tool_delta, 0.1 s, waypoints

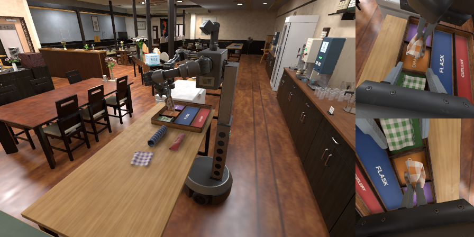R -86 616 1772, 0 100 0, -93 -1 35, 9. L -129 608 1671, 22 80 56, 93 -1 -36, 61. Base. Camera 841, 0 45 89, 100 0 0

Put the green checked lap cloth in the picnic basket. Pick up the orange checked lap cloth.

R500500500500500500498 L521494521501509501500 B500500500
